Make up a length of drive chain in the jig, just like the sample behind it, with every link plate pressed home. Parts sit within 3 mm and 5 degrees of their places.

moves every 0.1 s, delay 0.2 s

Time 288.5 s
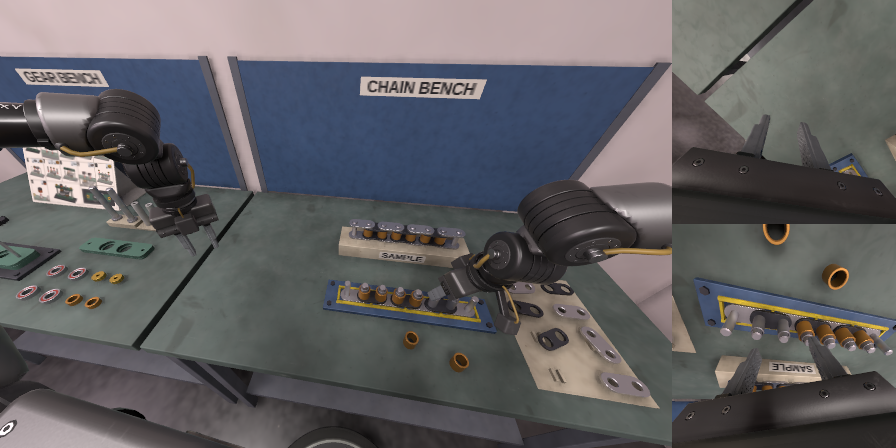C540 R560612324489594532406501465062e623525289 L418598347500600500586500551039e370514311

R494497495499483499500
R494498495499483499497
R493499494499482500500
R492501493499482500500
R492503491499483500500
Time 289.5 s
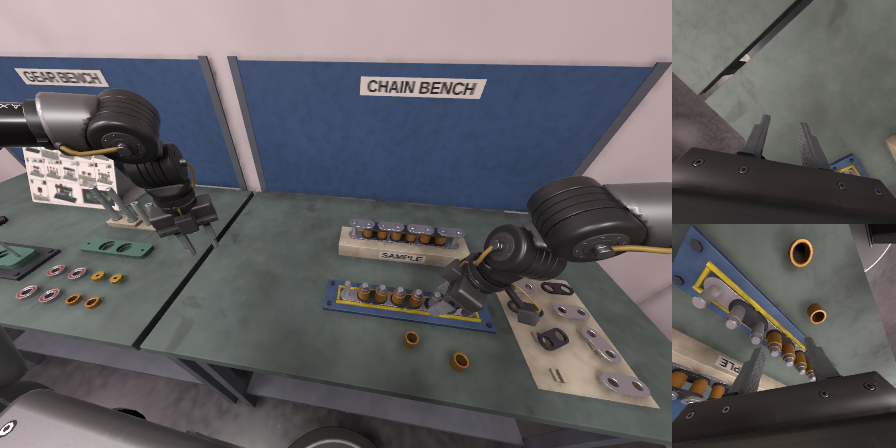C540 R552613317476596517446501416056e625527288 L418598347500600500586500551039e370514311

R491504491499483500507e495500504
R490504491500483499500
R490503492500483499500
R491503491499482499496
R492503491499483500500
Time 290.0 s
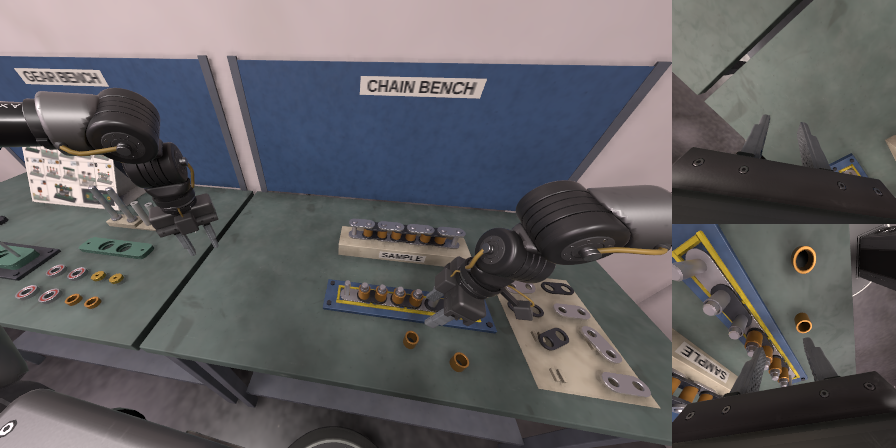C540 R547614313473596508474501403053e622528291 L418598347500600500586500550039e370514311

R492504491500483500500
R491507491500485500500
R491511491500488500500
R491517492500493500500
R492520494
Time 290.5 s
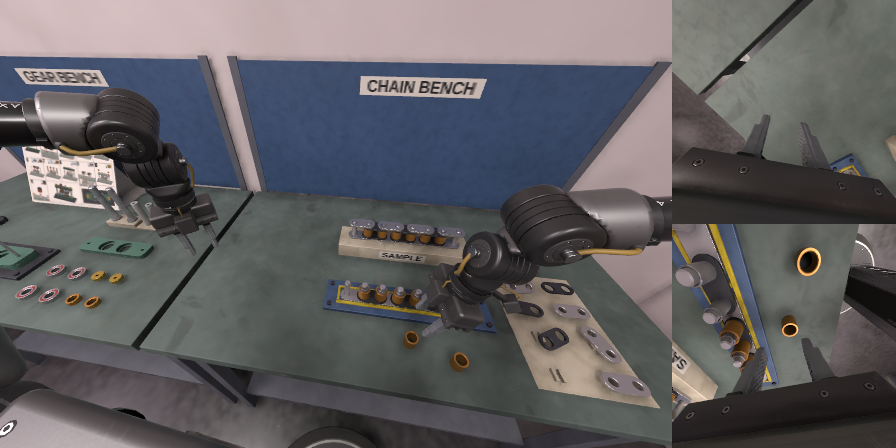C540 R543617309472596501498500400049e619530295 L418598347500600500586500551039e370514311

R494517495500499500500
R496512497
R498506498
hold
hold
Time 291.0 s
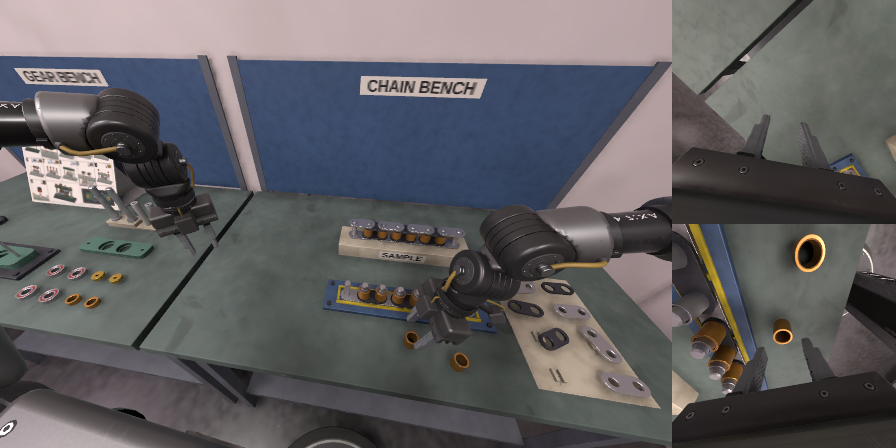C540 R540624306472596500501500400049e616536298 L418598347500600500586500550039e370514311

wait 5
R500503500
R500506500
R500511500
R500515500e498509503
R500517500
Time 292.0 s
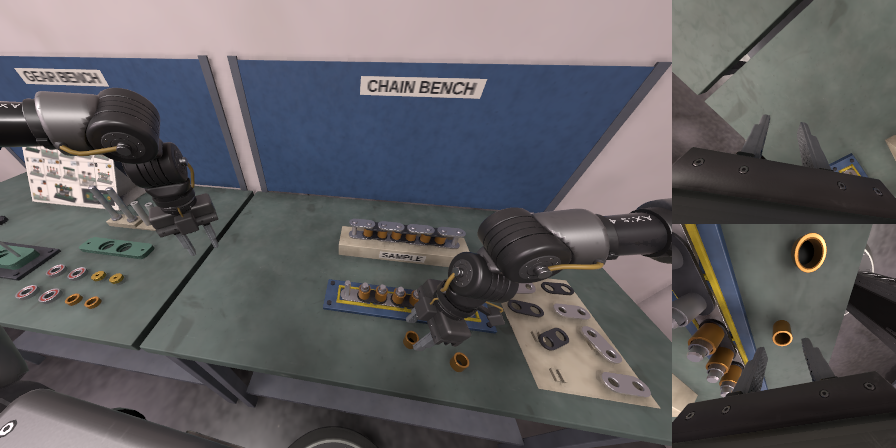C540 R540626306472596500501500400049e616538298 L418598347500600500586500551039e370514311

R501517500
R500513500
R500508500
R500504500
hold
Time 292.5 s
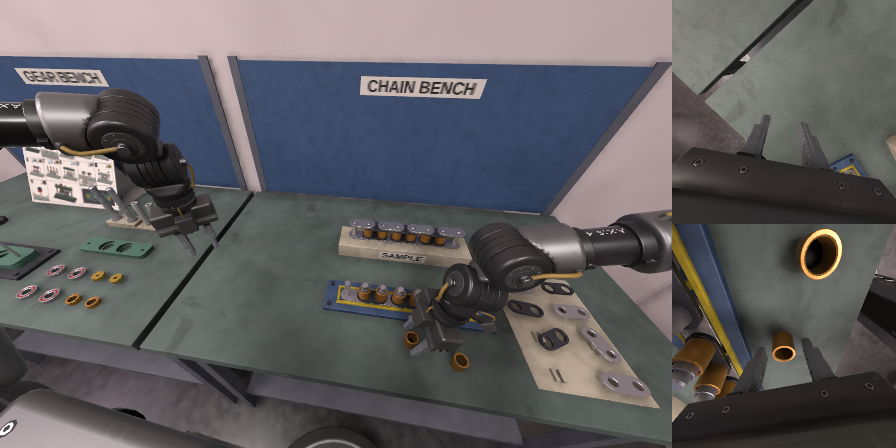C541 R540634306472596500501500400049e615544299 L418598347500600500586500550039e370514311

hold
hold
R500500500499500500460
R500500500499500500460
R500500500500500500460
R500500500500500499460
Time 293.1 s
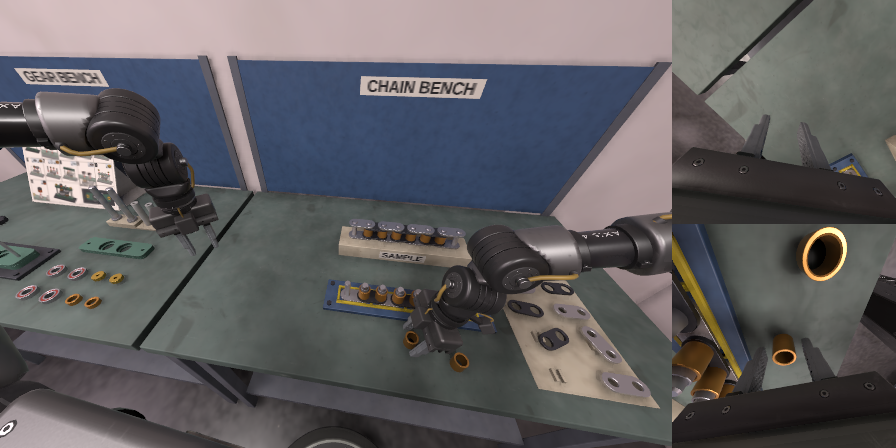C540 R540634307472596499501500400049e615544300 L418598347500600500586500551039e370514311

R500500500500500500469
hold
hold
hold
hold
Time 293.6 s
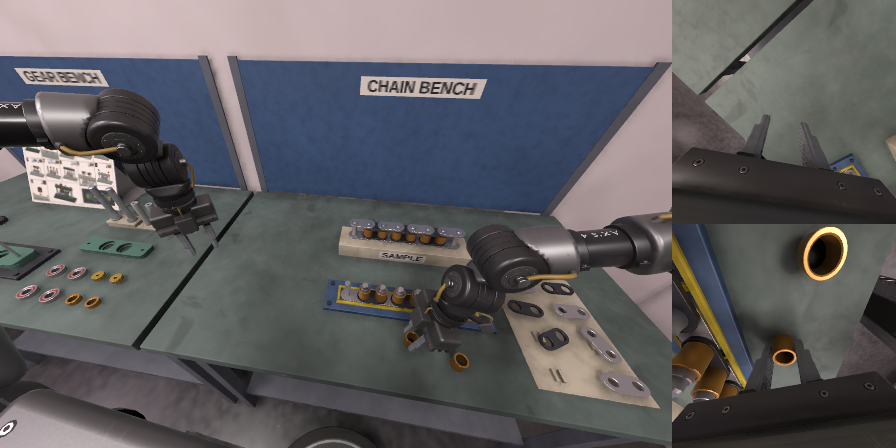C540 R540635307472596499501500400029e615544300 L418598347500600500586500550039e370514311

hold
R500495499
R501490499
R502481501500501500500
R502473502500502500500
R504465506500505500500
R508461509500507500500
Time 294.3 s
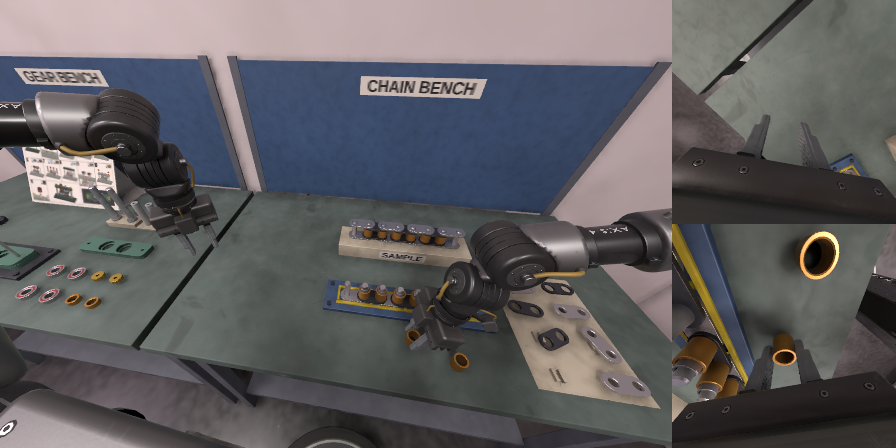C541 R540628307472596500499500400029e616539298 L418598347500600500586500551039e370514311

R513462514500508500500e510469484
R518466519500507500500e512473482
R523476526500505500500
R526486531
R527495532
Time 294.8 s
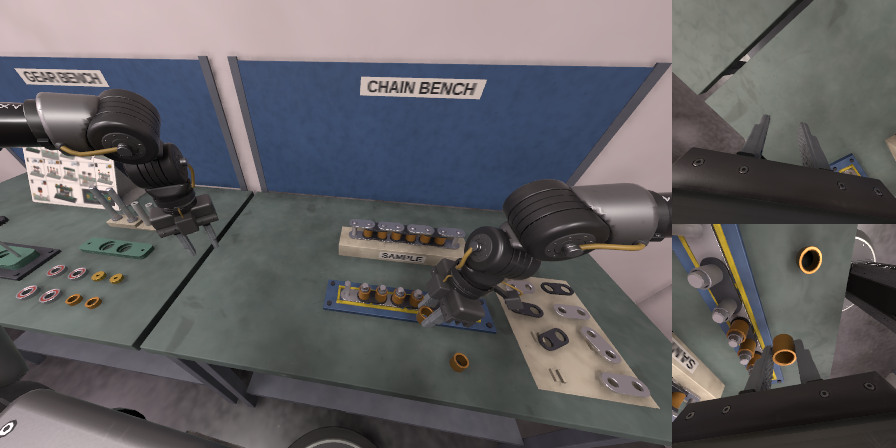C540 R548611315472596503488500401029e622526290 L418598347500600500586500551039e370514311

R524500530
R517507521
R511512513
R505514506
R502513502
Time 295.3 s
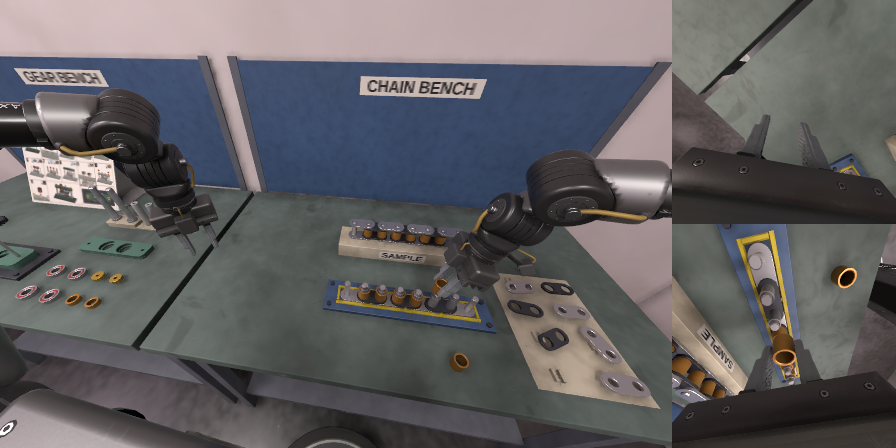C541 R558612327472596503487500401029e625528288 L418598347500600500586500551039e370514311

R500510500
R500506500
R500503499
R500501499
hold
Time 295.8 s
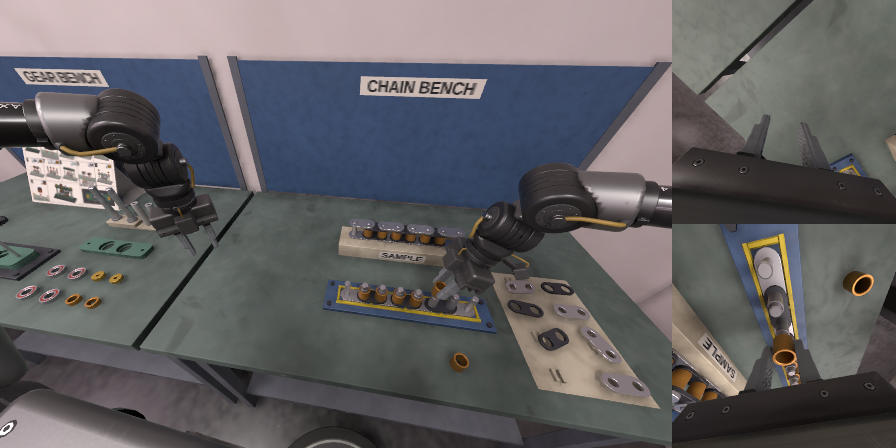C541 R559616328472596504487500401029e625531289 L418598347500600500586500551039e370514311

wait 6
R500500500
R501501500
R501503500501501500500
R501504500
R500505499
R500504499
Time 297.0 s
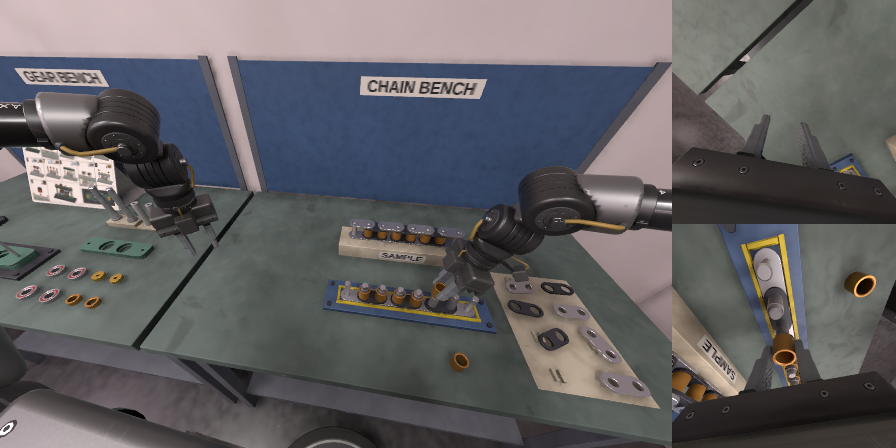C540 R559617328472596504486501401029e625532289 L418598347500600500586500550039e370514311

R500504500
R500504500
R500505500
R501504499
R501503499
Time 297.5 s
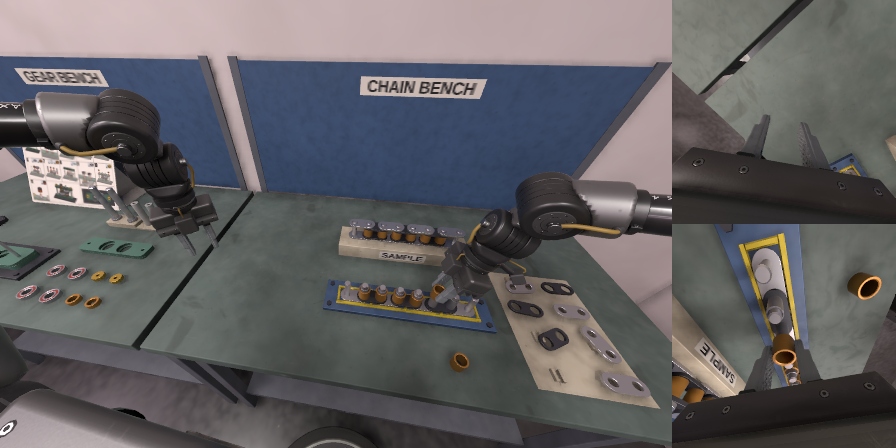C540 R559620328472596504487501401029e625534290 L418598347500600500586500550039e370514311

hold
hold
R500500500
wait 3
R499501500
R499503500
R500506500
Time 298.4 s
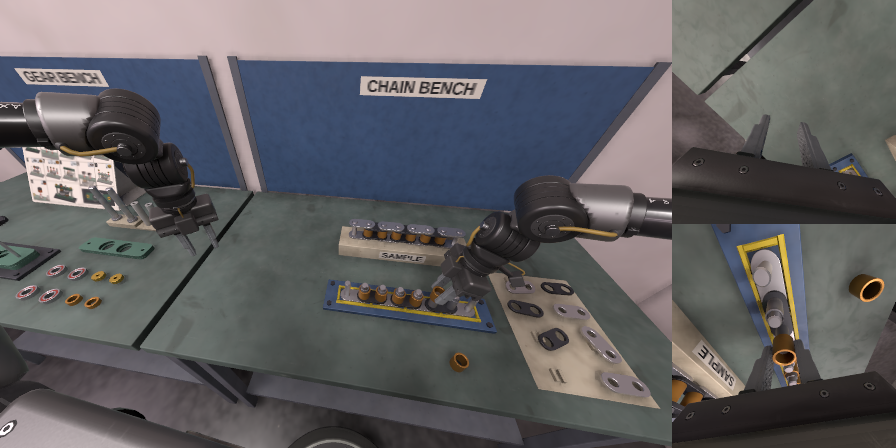C540 R559621328472596505486501401029e625535290 L418598347500600500586500551039e370514311

R501508499e499502501
R500509499
R500509499
R500509499
R500509499
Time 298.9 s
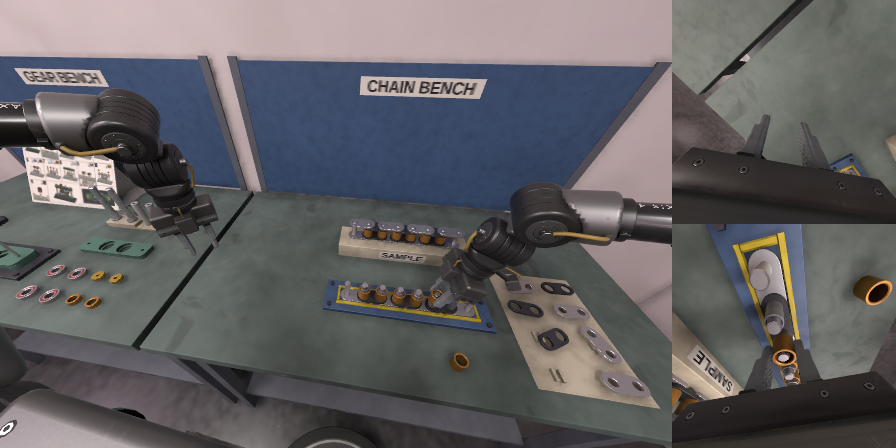C541 R559625328472596505486501401029e625536290 L418598347500600500586500551039e370514311

R500507500
R500504500
hold
hold
hold
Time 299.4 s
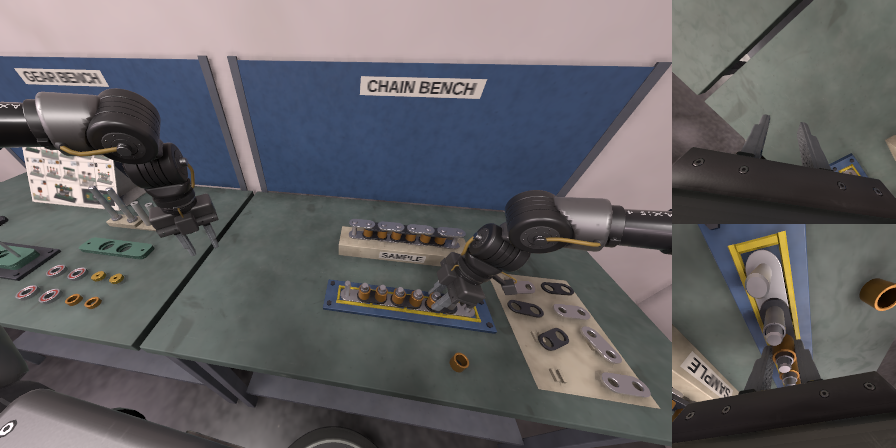C540 R559628328472596505486501401029e625538291 L418598347500600500586500551039e370514311

R500500500500500500515
R500500500500500500510
hold
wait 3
R500496500
R500491500
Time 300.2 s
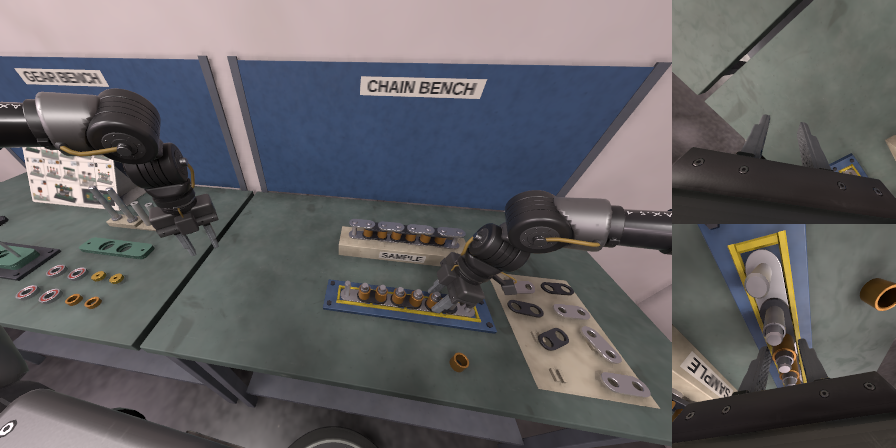C540 R559628328472596505486501401039e625538291 L418598347500600500586500550039e370514311

R500483500
R500478499
R500476497500498500500
R500479494500496500505
R501485488500492500500
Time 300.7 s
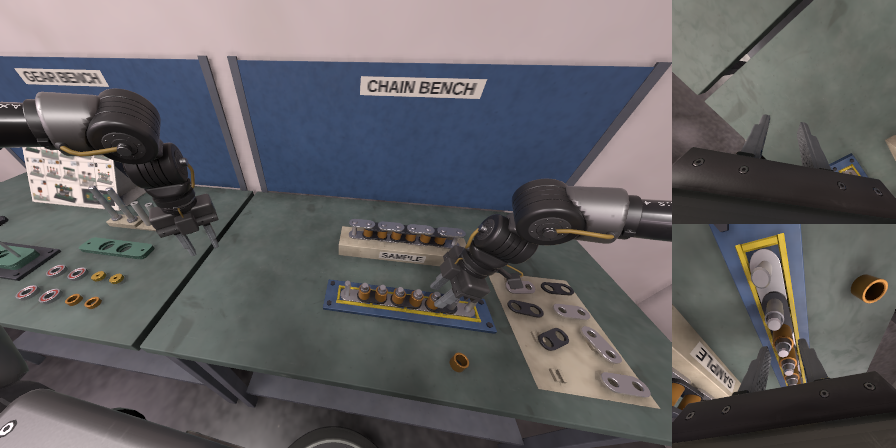C540 R559620327472596504487501401039e625533289 L418598347500600500586500551039e370514311

R503492483499488500504
R504498479499485500500
R504500477500484500500
R503501477500484500500e504495494
R503500477500484499503
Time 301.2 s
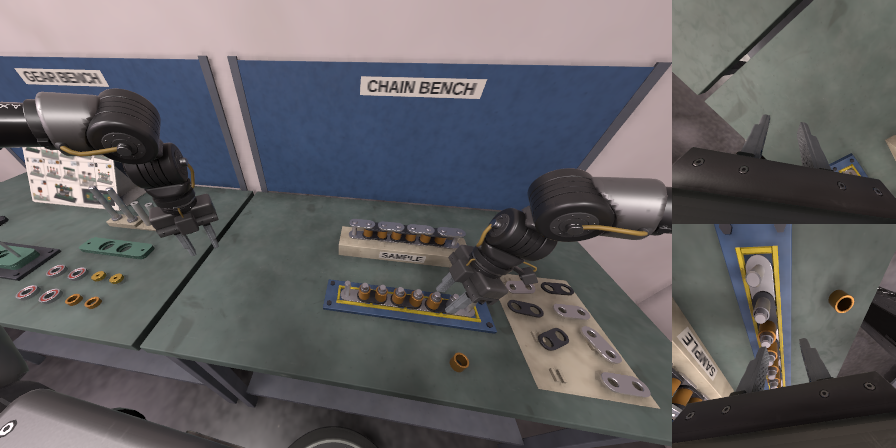C541 R560616319472596498508501400043e628530286 L418598347500600500586500550039e370514311

R503500477499484499500
R504501477499484500505
R504502478499485500500
R504503478500487500500
R503507478500491500500
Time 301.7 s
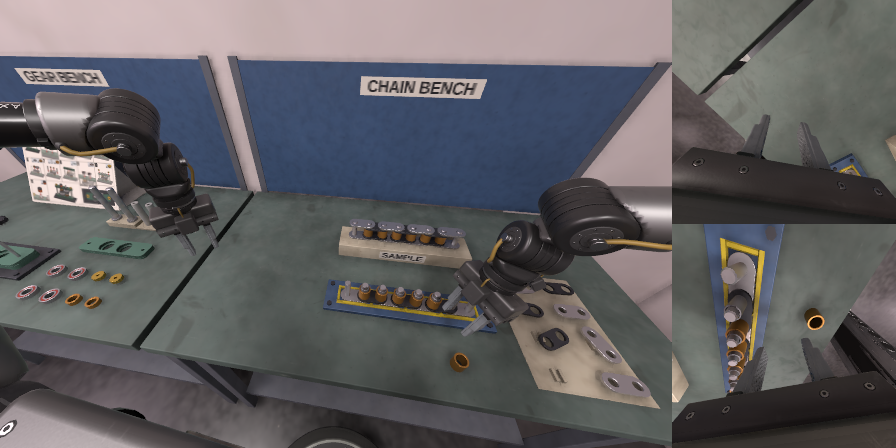C540 R562616307474596490535500406048e630529283 L418598347500600500586500550039e370514311

R503512478
R503516479
R503516481
R502513485
R501508489500499500500
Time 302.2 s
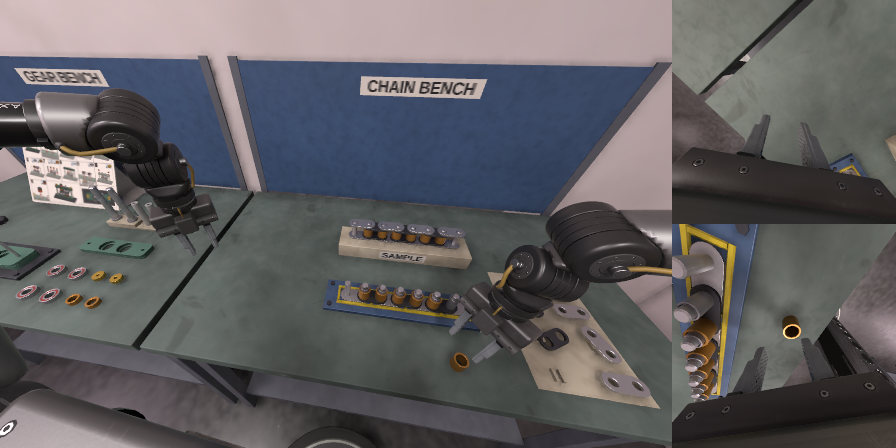C540 R563623296475596489543500410048e633533281 L418598347500600500586500550039e370514311

R500504495
hold
hold
hold
hold
hold
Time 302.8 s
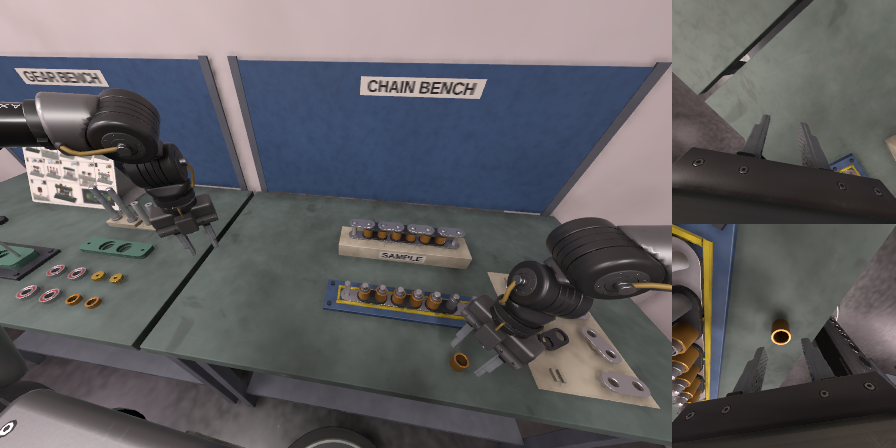C540 R563625294475596488543500410048e634535281 L418598347500600500586500550039e370514311

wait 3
R500502500
R500506500
R500511500
R500515501e498508504
R500517501
R499517501
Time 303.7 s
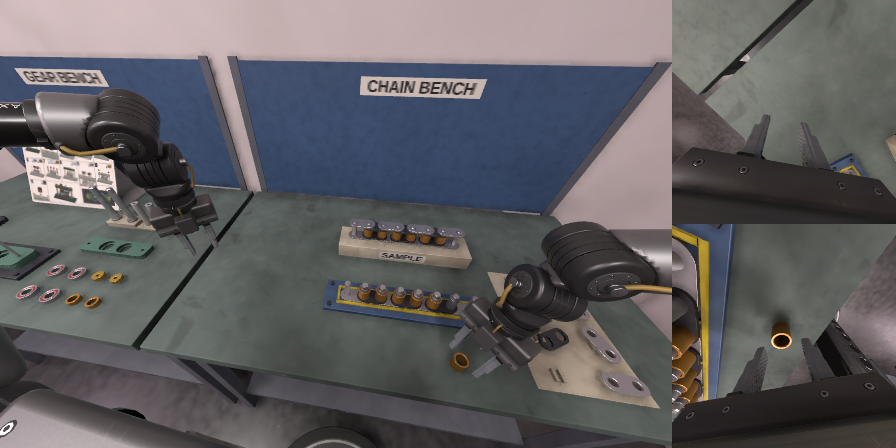C540 R563628294475596488543500410048e633538282 L418598347500600500586500551039e370514311

R499513500
R500509501
hold
hold
hold
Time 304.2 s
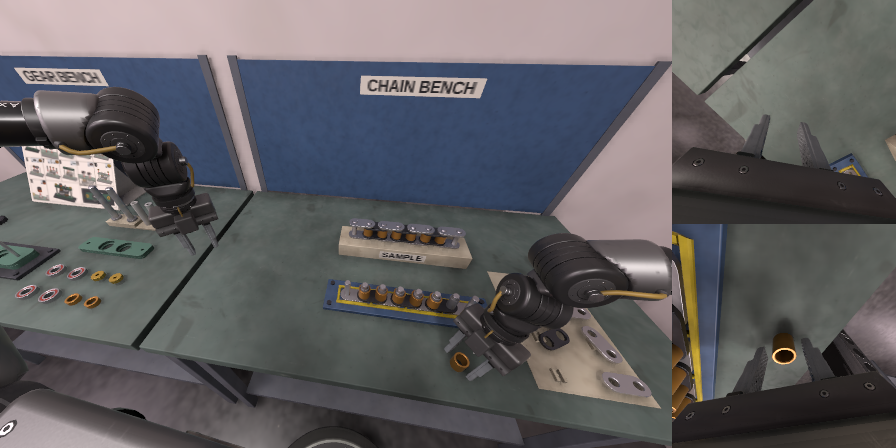C540 R563634294475596488543500410048e633542283 L418597347500600500586500551039e370514311

R500500500500500500460
R500500500500500500460
R500500500500500500460
R500500500500500500470
hold
hold
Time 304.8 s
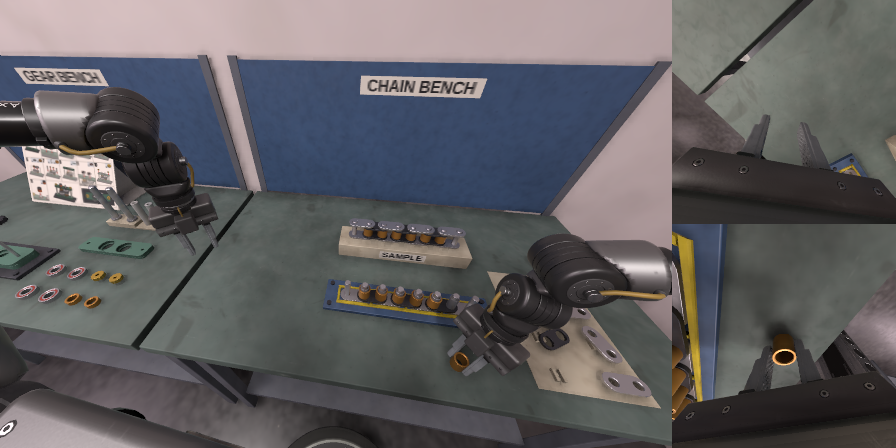C540 R563634295475596488543500410029e633542283 L418597347500600500586500550039e370514311

R500496500
R500491500500501500500
R500483501500502500500
R500478501500503500500
R501476505500507500500
R501478508500511500500
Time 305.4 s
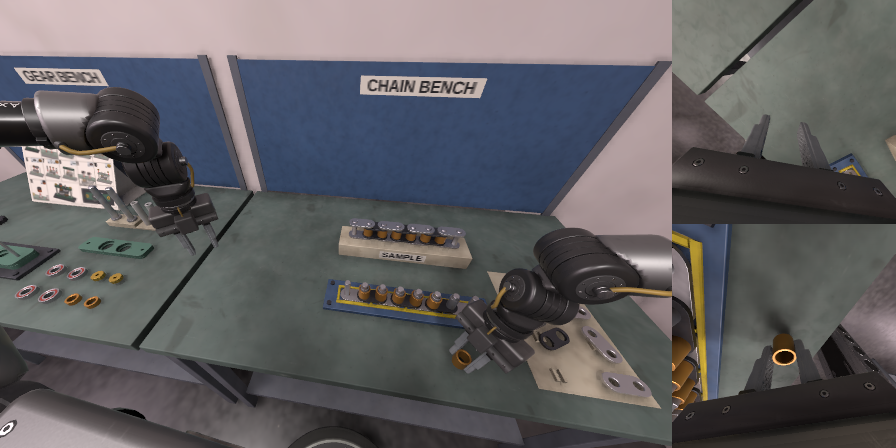C541 R563628295475596489541500409029e633537282 L418597347500600500586500551039e370514311

R501478512500515500500
R501479513500516500500e502484492
R502479514500517500500e502484492
R503479515500517500500e502486492
R504480518500516500500e502488493
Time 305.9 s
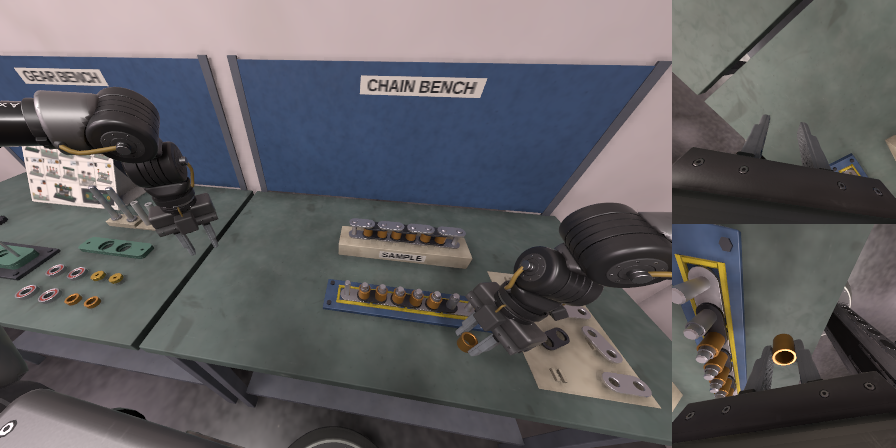C541 R564616301473596496514500401029e635530277 L418597347500600500586500550039e370514311

R505483522500513500500e500490496
R507486530500508500500e497492501
R509490537500504500500e494495507
R510495540500502500500e492497510
R510499537
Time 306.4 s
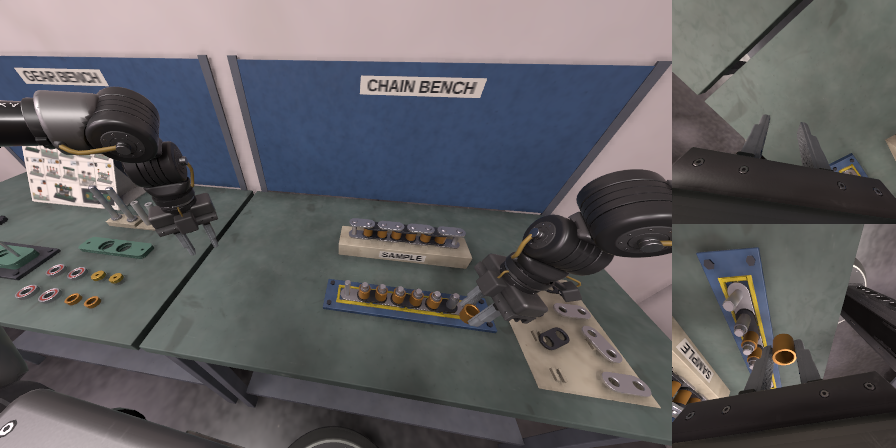C540 R568609316472596500498500400029e634526277 L418597347500600500586500550039e370514311

R507505528
R504510517
R501513508
R501513503
R500510500
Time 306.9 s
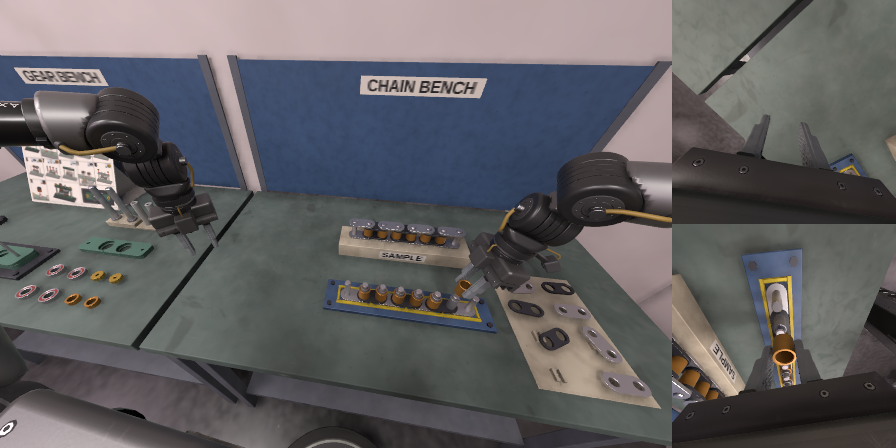C540 R570613326472596501497500400029e630527282 L418597347500600500586500551039e370514311

R499507499
hold
hold
hold
hold
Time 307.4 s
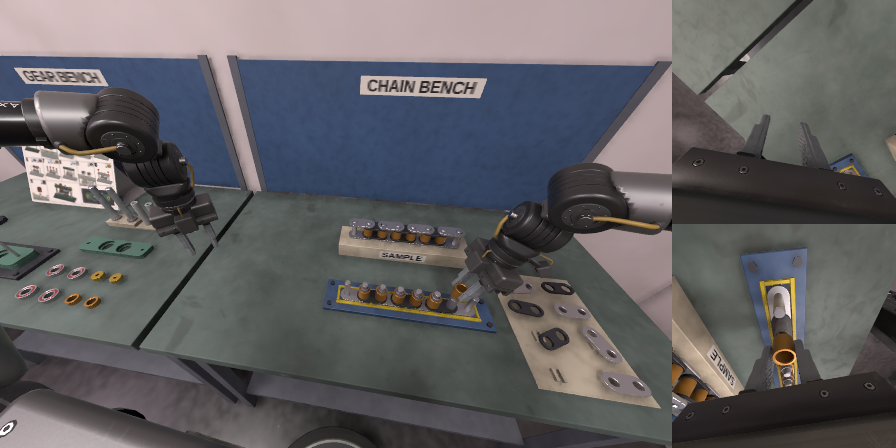C540 R570615326472596501497500400029e630529283 L418597347500600500586500550039e370514311

hold
hold
R500500500
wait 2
R500501500
R500502500
R500504500
R500504500
R500504500
R499504500501500501500
R499505500
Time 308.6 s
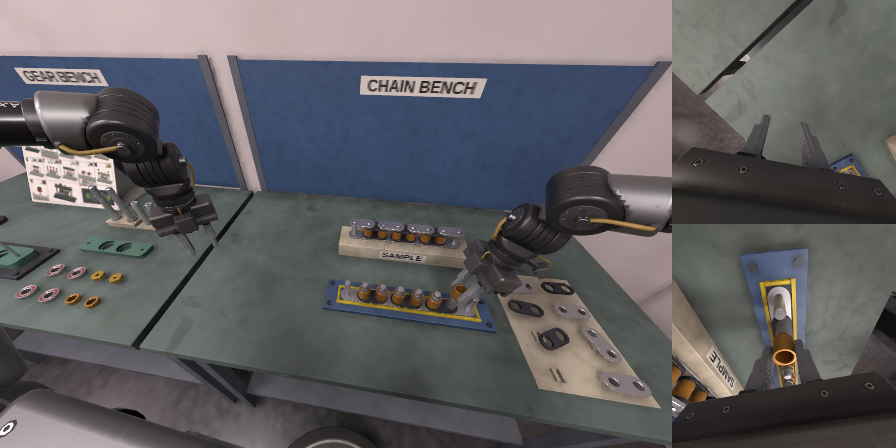C540 R570617326472596501497500400029e630530283 L418597347500600500586500550039e370514311

R500504500
R501503500
R500503500
R500504500
R500504500
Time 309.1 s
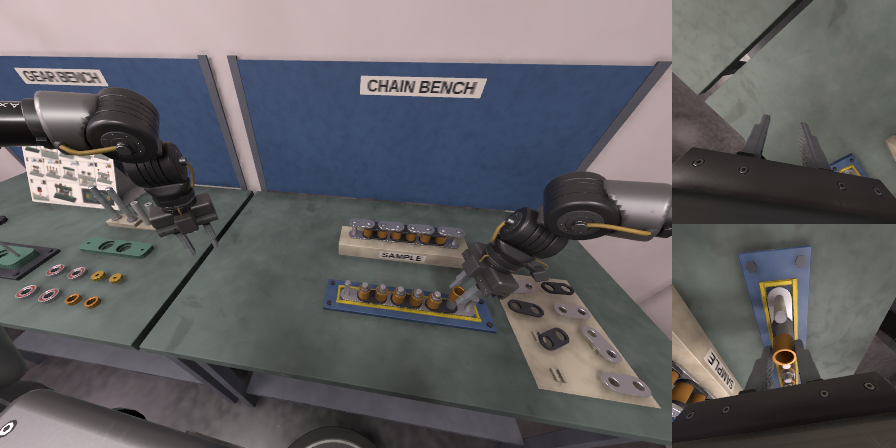C540 R570619326472596502497501400029e631532283 L418597347500600500586500551039e370514311

hold
R500501500
hold
hold
R500501500
R500503499
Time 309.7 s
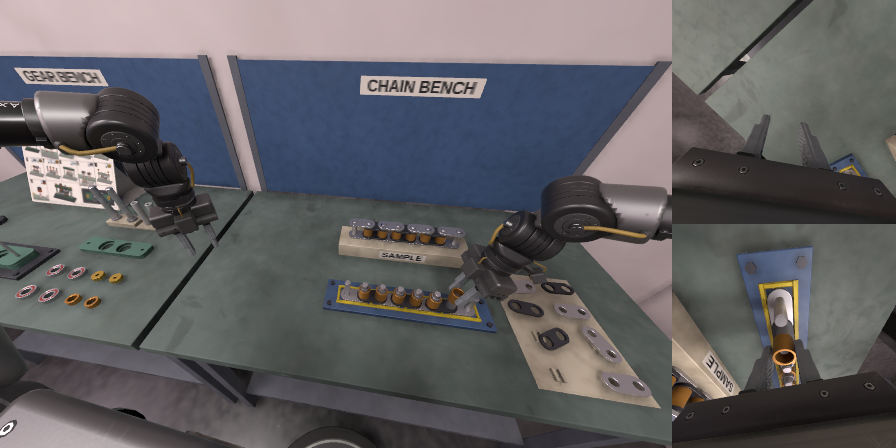C540 R570621326472596502497501400029e631533284 L418597347500600500586500551039e370514311

R500506500
R500508500
R499509500
R499509500
R500510500
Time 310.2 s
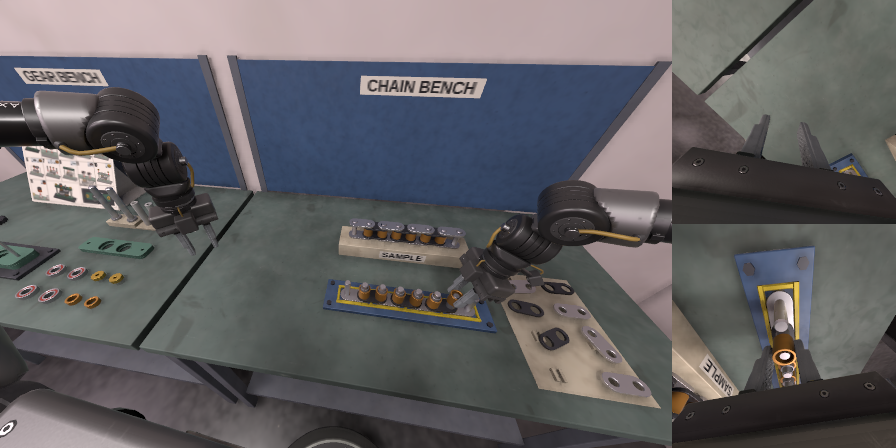C540 R570624326472596502497501400029e631535284 L418597347500600500586500550039e370514311

R500509500
R500507500
R500504500
R500502500
hold
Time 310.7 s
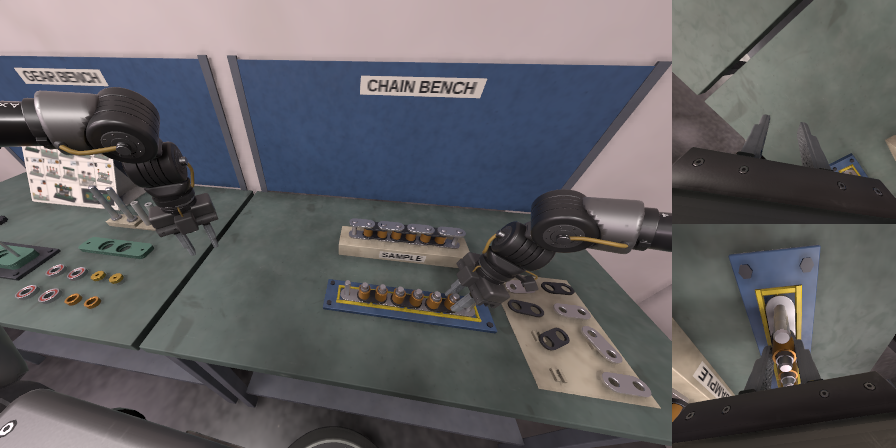C540 R570628326472596502497501400029e630538285 L418597347500600500586500551039e370514311

hold
R500501499500500500514
R500501499500500500510
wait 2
R500500500
hold
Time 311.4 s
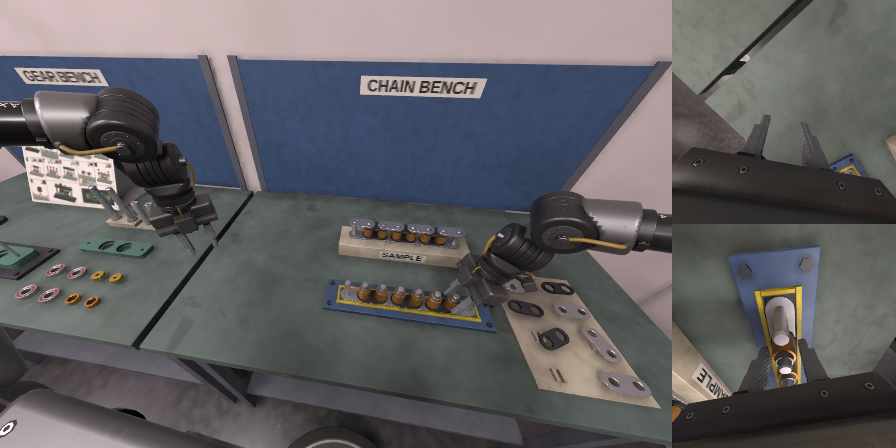C540 R570628326472596502497501400039e630538285 L418597347500600500586500551039e370514311

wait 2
R500496500
R500491500
R501483500
R502478500e500483496
R505476500500501499500
R511479499499502497503
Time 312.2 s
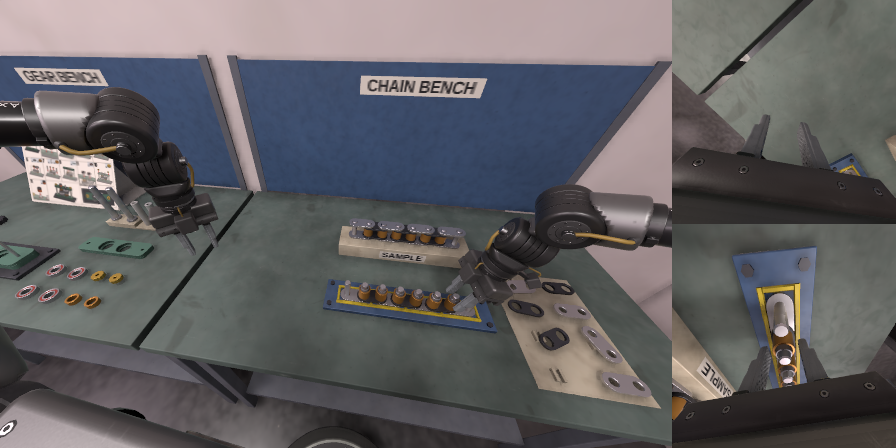C540 R570622326472596502497501400039e631534284 L418598347500600500586500550039e370514311

R523485499499504495500
R534491500499506493505
R542497500498507492500
R546499500498508491503
R547499501498508490500
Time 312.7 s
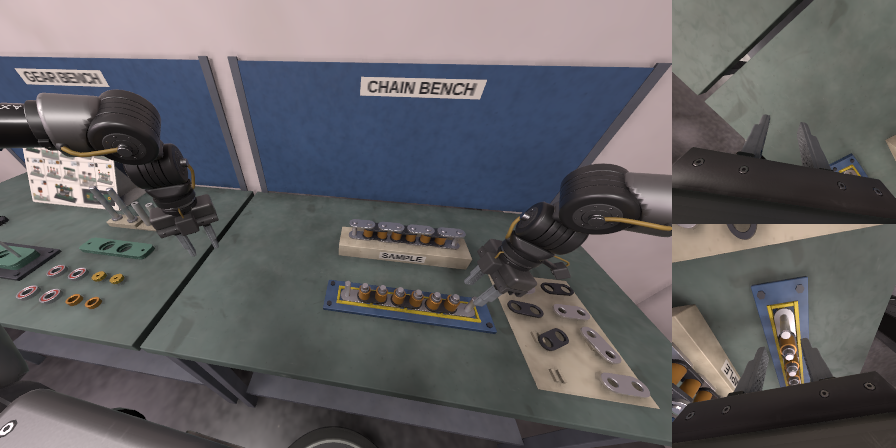C540 R583616326481598502490500401046e633529279 L418598347500600500586500551039e370514311

R546498501499508490500
R545499500499507491500e503494492
R545501500499507492503e503495492
R543507499499505494500
R538513499499503496500
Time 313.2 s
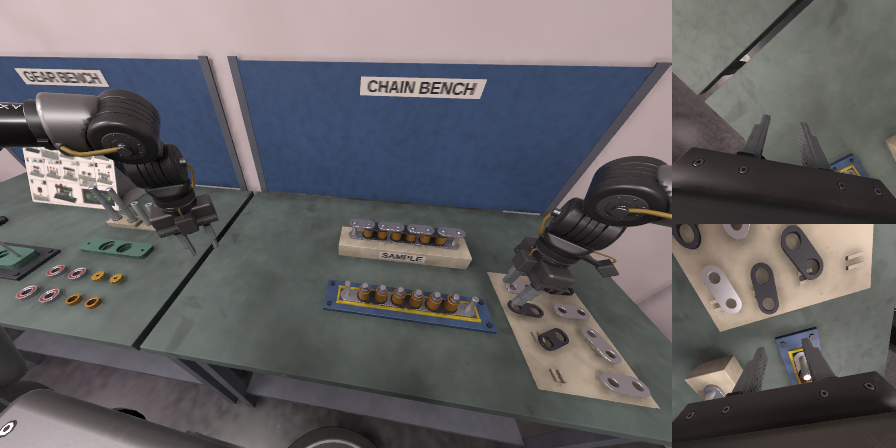C540 R609616326497600501475500403052e636526274 L418597347500600500586500551039e370514311

R530519499
R521521499
R511521499
R504518500501500499500
R500513500
